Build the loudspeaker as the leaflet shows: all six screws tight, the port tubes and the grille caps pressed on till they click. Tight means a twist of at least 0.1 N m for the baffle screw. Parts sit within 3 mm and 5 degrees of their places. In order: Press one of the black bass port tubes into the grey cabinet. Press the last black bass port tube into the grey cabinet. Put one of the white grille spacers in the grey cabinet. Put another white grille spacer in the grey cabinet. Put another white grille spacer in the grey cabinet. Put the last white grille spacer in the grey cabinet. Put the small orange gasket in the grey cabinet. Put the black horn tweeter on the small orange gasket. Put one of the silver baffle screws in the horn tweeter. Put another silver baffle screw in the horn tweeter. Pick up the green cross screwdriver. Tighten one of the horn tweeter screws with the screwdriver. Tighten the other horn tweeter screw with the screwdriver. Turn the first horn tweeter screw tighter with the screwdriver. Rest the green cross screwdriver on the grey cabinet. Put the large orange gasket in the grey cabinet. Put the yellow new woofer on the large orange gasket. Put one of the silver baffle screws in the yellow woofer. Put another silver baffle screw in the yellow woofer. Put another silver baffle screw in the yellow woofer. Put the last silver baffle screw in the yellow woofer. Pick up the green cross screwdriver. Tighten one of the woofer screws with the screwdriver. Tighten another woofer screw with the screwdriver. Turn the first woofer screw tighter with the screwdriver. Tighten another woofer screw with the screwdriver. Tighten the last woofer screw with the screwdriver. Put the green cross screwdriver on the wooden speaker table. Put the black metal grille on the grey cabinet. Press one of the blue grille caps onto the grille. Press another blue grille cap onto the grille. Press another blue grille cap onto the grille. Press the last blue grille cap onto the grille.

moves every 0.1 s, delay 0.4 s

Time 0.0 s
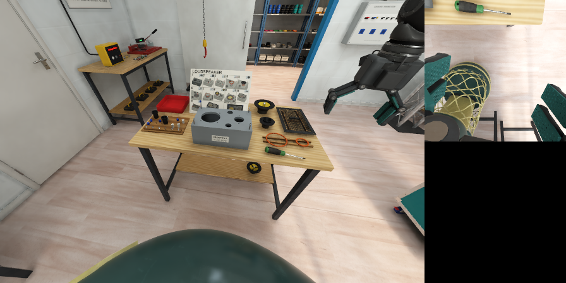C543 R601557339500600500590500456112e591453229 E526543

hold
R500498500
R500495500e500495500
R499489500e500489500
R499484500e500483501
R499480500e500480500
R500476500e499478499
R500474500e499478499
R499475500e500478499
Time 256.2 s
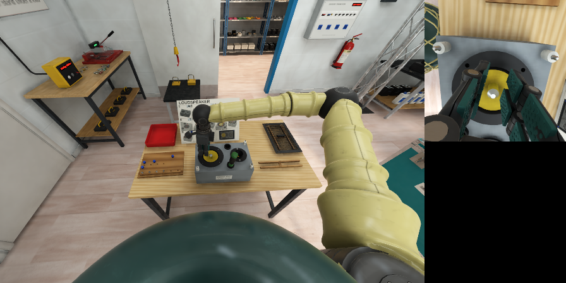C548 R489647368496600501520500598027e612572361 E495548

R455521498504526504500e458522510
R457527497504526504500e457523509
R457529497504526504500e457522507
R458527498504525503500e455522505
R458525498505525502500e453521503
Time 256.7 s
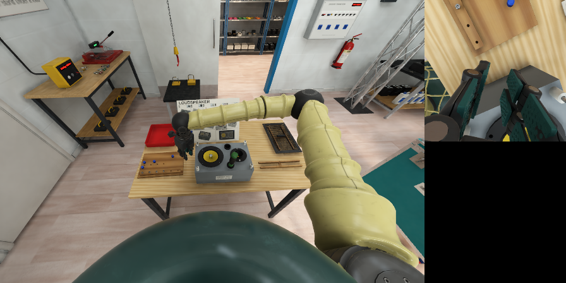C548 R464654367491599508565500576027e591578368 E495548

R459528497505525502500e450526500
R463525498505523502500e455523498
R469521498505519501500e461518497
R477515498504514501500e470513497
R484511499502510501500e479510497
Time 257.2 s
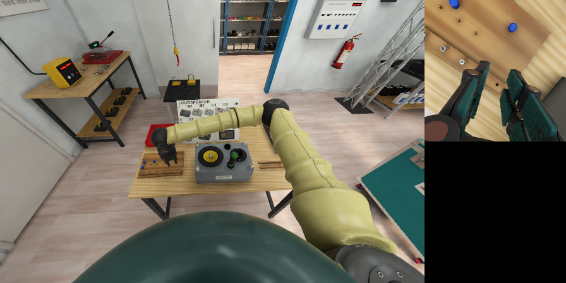C548 R444666366492598517591500542027e566589372 E495548

R492506500501505500500e489506498
hold
hold
hold
hold
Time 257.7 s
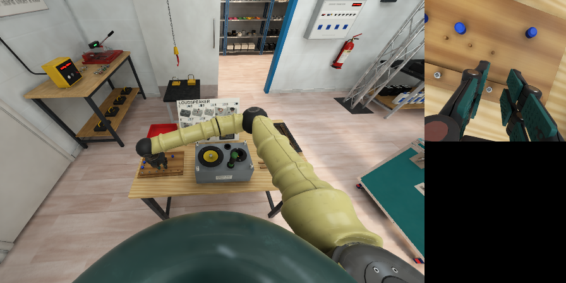C548 R428677365498597525599500510027e547598370 E495548

hold
R501500501
hold
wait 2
R500507499500501500491
R500514498
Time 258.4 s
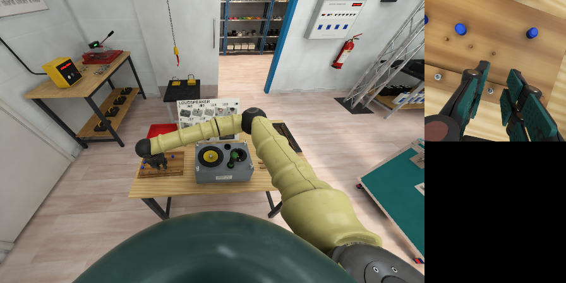C548 R428677365498597526599500510027e546599370 E495548

R499516498
R499512499e500509498
R500508499
R501505499
R500502500
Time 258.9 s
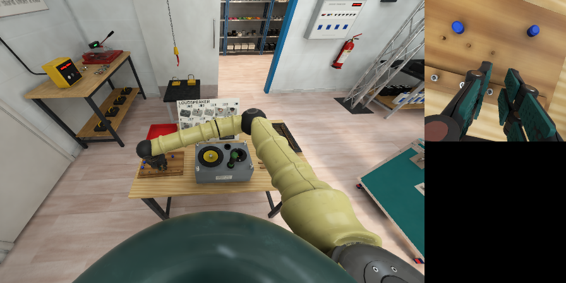C548 R428680365498597525600500509018e546600370 E495548

hold
hold
hold
R500499499500500500482
hold
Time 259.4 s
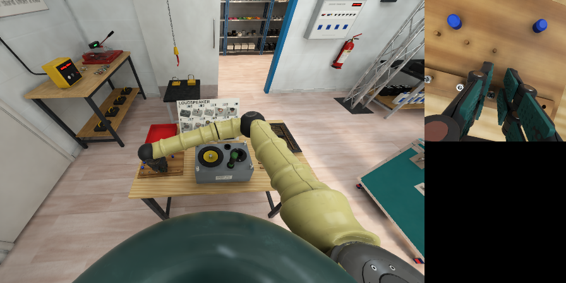C548 R428684364498597525600500509018e546603369 E495548

hold
hold
hold
hold
R500499500
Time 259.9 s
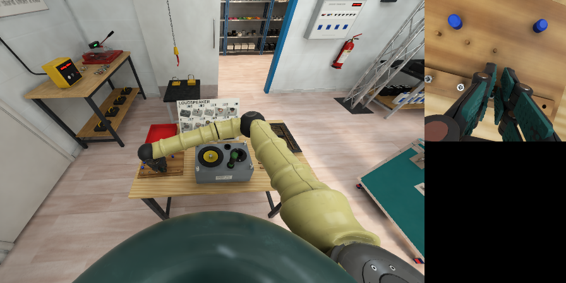C548 R428684364498597525600500509010e546603369 E495548

R500498500
R500493500
R500486500
R506479499500501500500e508490503
R517474498500503500500e519488504
R531470498500506500500e530486504
R544469498500509500500e539484503
R550471497500510500500e546483502
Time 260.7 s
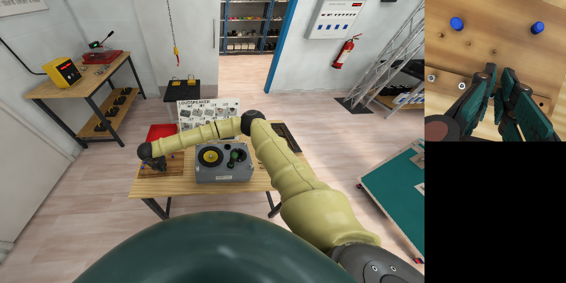C548 R428681364498597526600500510010e546601370 E495548

R552471496500511499500e546484500
R552471496499511499500e547483498
R552471496499511499500e548482496
R553471497499511499500e547484493
R553471496500511499500e549483491
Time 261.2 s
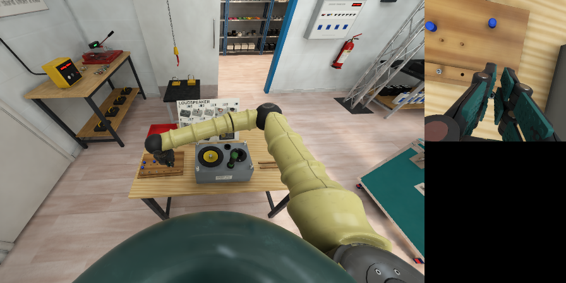C548 R446665363500596526600501498010e563593371 E495548

R550476496500510499500e545487489
R546483497499509499500e544489488
R537495498499508499500e532495489
R523505499500505499500e520502493
R510508499500502499500e509505496
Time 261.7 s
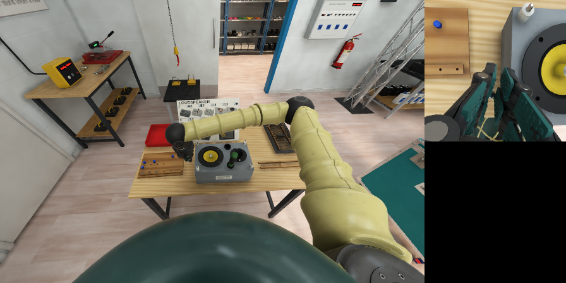C548 R474650361505597526598501478010e589584368 E495548

R503506500
R500501500500501500500
hold
hold
R499505499
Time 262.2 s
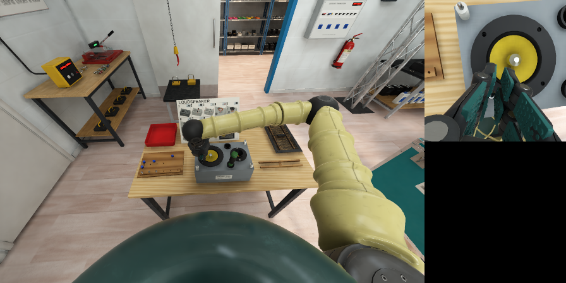C548 R490646360508597525595500468010e604582364 E495548

R497509497
R498509498
R499506500
R500504500
R500502499
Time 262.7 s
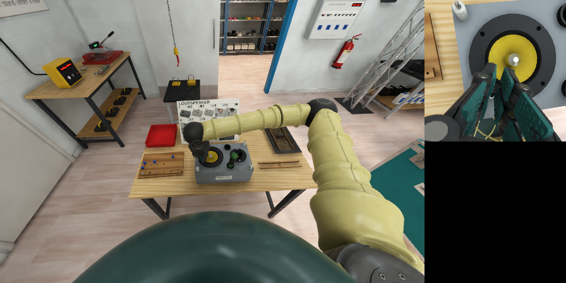C548 R490650360508597524594500467010e604584363 E495548

hold
hold
hold
R500502500
R500503500
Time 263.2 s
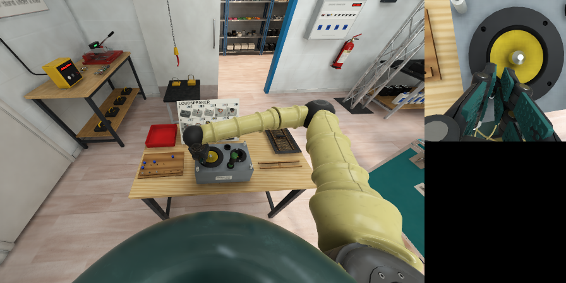C548 R490653359508597524594500467010e603586364 E495548

hold
R499501500
R499502500
R500502500
R500502499
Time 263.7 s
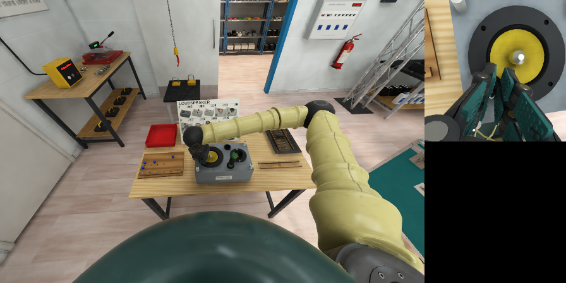C548 R490654359508597524594500467010e604586364 E495548

Re500505499
hold
hold
hold
hold
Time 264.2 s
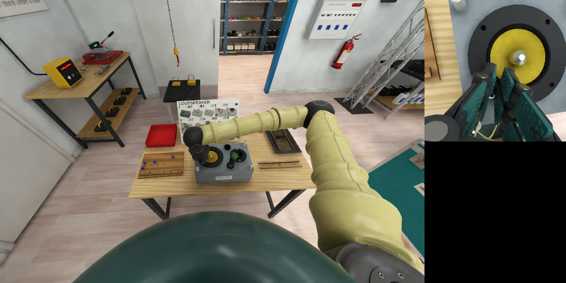C548 R490655359508597524594500467010e603586364 E495548

R500500500
R500499500
R500498500
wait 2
R500499500500500500514
R500499500500500500508
hold
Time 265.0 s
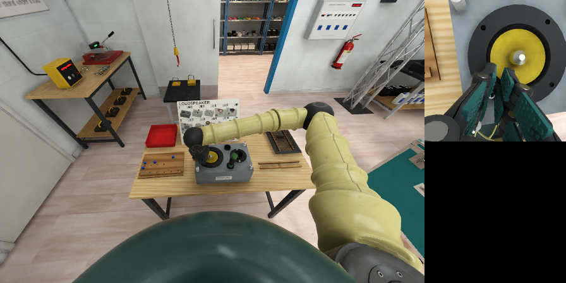C548 R490655359508597524594500467010e604588363 E495548

hold
R499500500
R499498500
R499490500
R497484500500499500500
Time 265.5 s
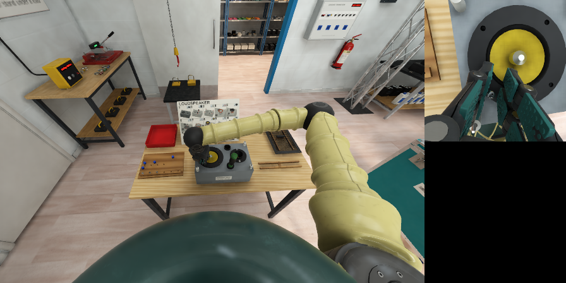C548 R490655359508597524594500467018e604588363 E495548

R484485500500497500500e486493506
R470491501500495500500e471498510
R458503503500493500500e460504512
R452515504500492500500e454507512
R450522503500492500500e451513510
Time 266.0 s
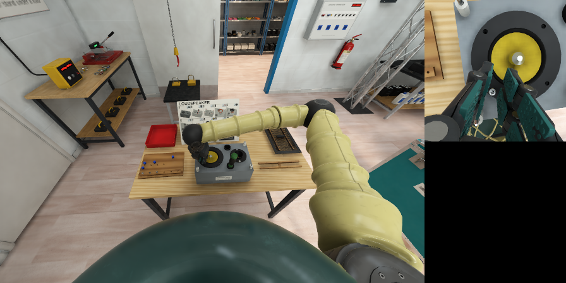C548 R489651360508597524595500468018e603585364 E495548

R451523503500491500500e453513508
R451523503501491500500e455513506
R450524503501491501500e455514504
R449523503500491501500e456514502
R450523503500492501500e455516499
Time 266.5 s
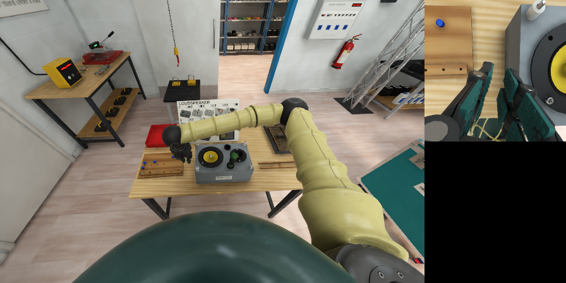C548 R465656361505597525598499481018e583587370 E495548

R451523503501492501500e457513498
R452524503501491501500e457513496
R456522502500492501500e461513495
R462518502500493501500e468510495
R472513502501495501500e474509495
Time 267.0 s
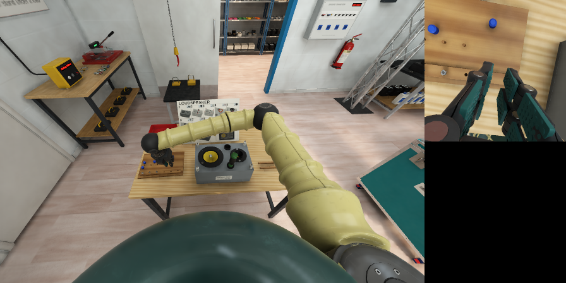C548 R441666363502597525600499495018e558594371 E495548

R481508501501496501500
R491505501
R497502500
hold
hold
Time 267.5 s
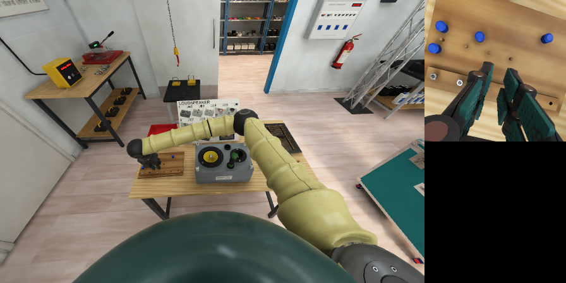C548 R419677364498597526600499509018e538600369 E495548

R501507498
R501514497
R501516498500501500500
R501512499e500509498
R501508499
R501505500
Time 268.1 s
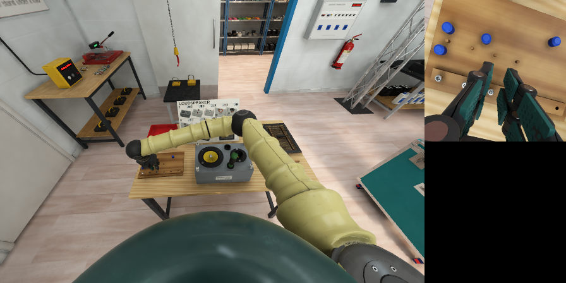C548 R417679364497597526600500510018e536601369 E495548

hold
hold
hold
R499500500500500500482
hold
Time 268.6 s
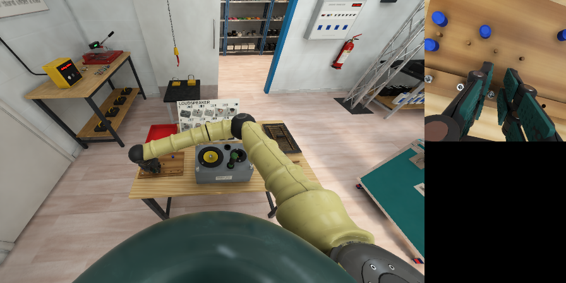C548 R418685363497597526600500509018e536604368 E495548

hold
R499500499
hold
hold
R500499500
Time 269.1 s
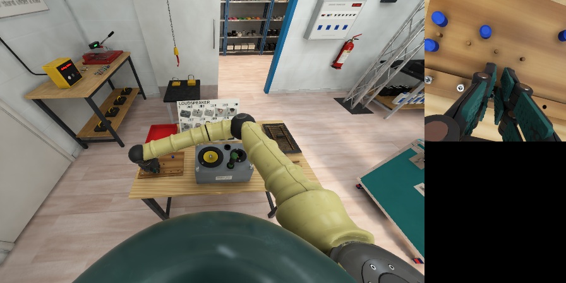C548 R418685364497597526600500509010e536604368 E495548

R500498500
R500493500
R500487500
R506480502e507492503
R516474504500502500500e517489505
R529472506499504500500e529484507
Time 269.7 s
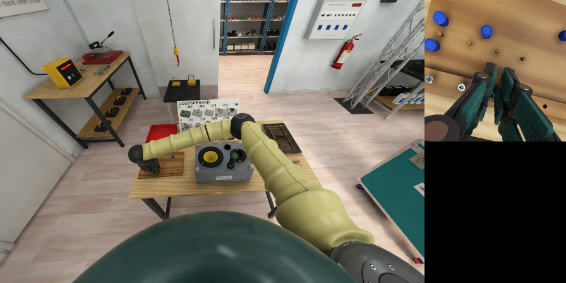C548 R417685363497597526600500509010e535604368 E495548

R541473508499505500500e539483507
R547474510500506500500e546483506
R549474511500507499500e547483504
R549474511500507499500e547483502
R549474511499507499500e546485499
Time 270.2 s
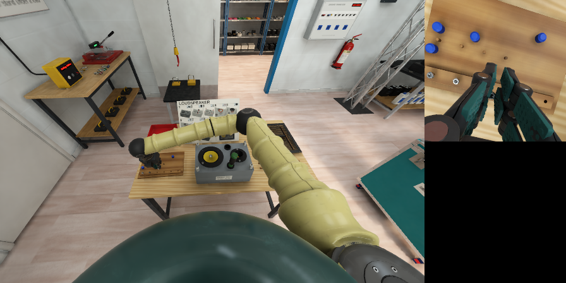C548 R424674365498597526600500506010e543598370 E495548

R550475511499507499500e547486497
R550474511500507499500e547484495
R550475511500506499500e548484493
R549474511500507499500e549483491
R551481511499507499500e549487489
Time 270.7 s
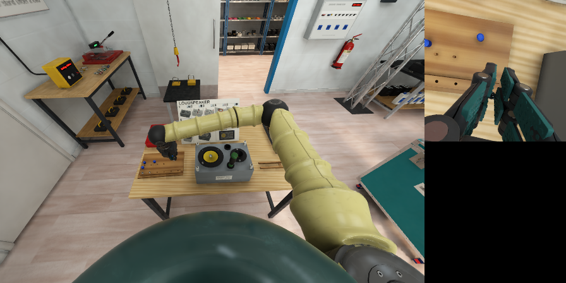C548 R450660370501597526600501495010e568589371 E495548

R553489511499507500500e551492485
R555497512499507500500e550496482
R555498513500508499500e550496480
R551501511500507499500e544497480
R545501510500506499500e538498481
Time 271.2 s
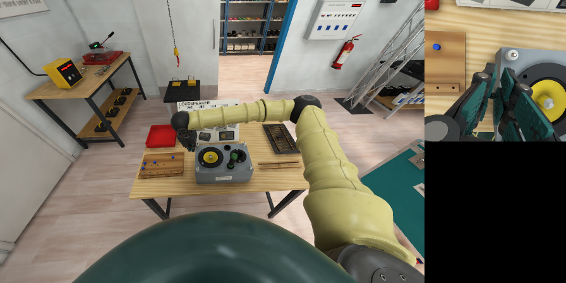C548 R477647377504597526599500483010e594581367 E495548

R536505507500505499500e530501484
R524509505500503500500e521502488
R512510502500502500500e509504494
R504505501e502504498
Re499501500
